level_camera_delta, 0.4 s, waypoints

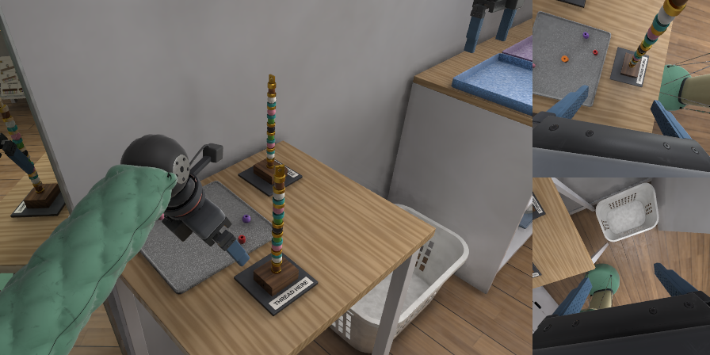R 480 349 971, 0 100 0, 80 0 60, 110. L -75 536 549, 32 90 30, 68 0 -74, 110. Base. Camera 712, 1 60 80, 100 -1 0

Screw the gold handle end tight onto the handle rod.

R500499501500500500500 L489464502484500516500 B500500500
